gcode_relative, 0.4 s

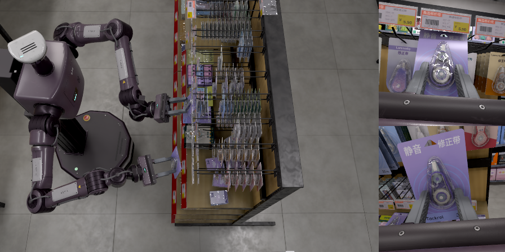R 613 -357 1216, 92 35 -18, 33 -94 -11, 40. L 644 -130 1286, 91 2 42, 2 -100 1, 40. Base. Camera 689 -689 2490, -1 37 -93, 100 8 2

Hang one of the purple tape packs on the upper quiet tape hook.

T1 G91 G1 X0.0 Y0.0 Z0.0 A0.0 B0.0 C0.0 S33.3
T2 G91 G1 X12.8 Y0.7 Z-5.1 A0.0 B0.0 C0.0 S34.1
